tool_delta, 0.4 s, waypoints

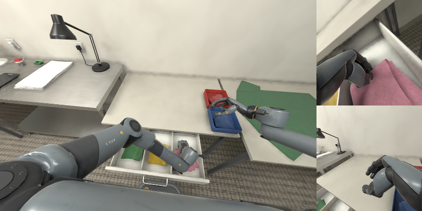R 312 463 359, -77 64 5, -5 -14 99, 30, tips 17 24 123, 26 70 124, 6 70 124, -13 40 67. L 178 793 243, 1 99 -10, 4 -10 -99, 0, tips 19 -44 120, 25 -60 124, 6 -57 123, -13 -42 57. Base. Head 6 50. Camera 1485, 0 77 64, 100 0 0

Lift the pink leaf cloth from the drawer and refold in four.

R500500500500500500501t500500500i500500500m500500500r500500500 L500503498499500500500t502480491i499517494m500513494r500499499 B500500500
